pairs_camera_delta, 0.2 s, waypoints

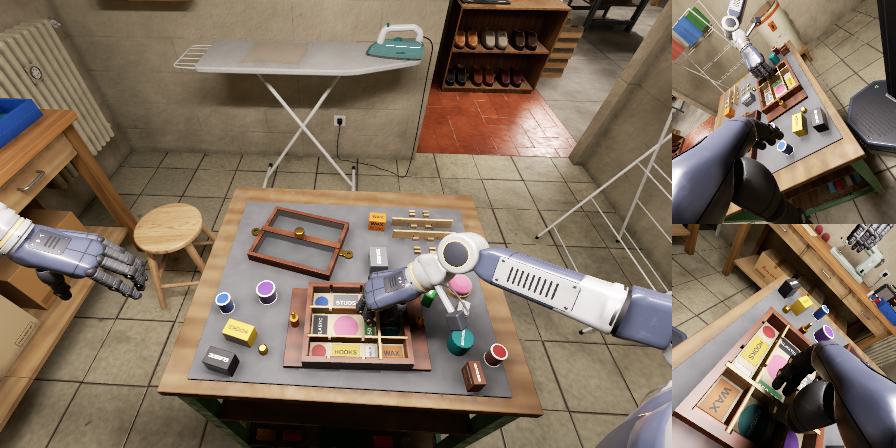R 89 195 675, -4 66 75, -100 1 -6, 12, tips 15 33 125, 24 60 126, 6 60 125, -10 41 65, -22 40 59. L -397 116 550, 0 67 74, -100 4 -4, 96, tips 15 12 123, 21 -106 124, 4 -106 125, -13 -107 122, -28 -104 102. Base. Camera 697, 0 -67 -74

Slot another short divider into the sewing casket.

R: position x=+4 y=-29 z=-21 rotation rx=+0.0 ry=+3.1 rz=+3.7 grip=+1 thumb thumb_x=+0 thumb_y=+0 thumb_z=+0 index index_x=+0 index_y=+0 index_z=+0 middle middle_x=+0 middle_y=+0 middle_z=+0 little little_x=+0 little_y=+0 little_z=+0 | L: position x=+0 y=+0 z=+0 | base forward=+0 left=+0 turn_left=+0.0
